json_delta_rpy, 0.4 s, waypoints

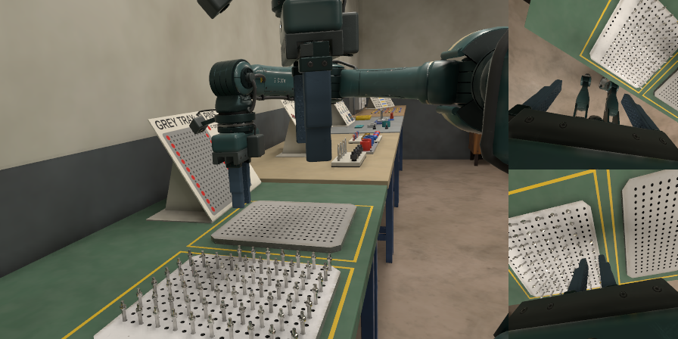R 496 -168 131, 0 0 -100, -30 -95 1, 20. L 397 126 268, 0 0 -100, 0 -100 0, 110. Base. Camera 436 520 319, 5 -98 -19, -100 -4 -7

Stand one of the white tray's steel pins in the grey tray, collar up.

{"right": {"position": {"x": 13.1, "y": -2.1, "z": -63.3}, "rotation": {"roll": 0.3, "pitch": -0.1, "yaw": -1.6}}, "left": {"position": {"x": 0.0, "y": 0.2, "z": 0.0}}}
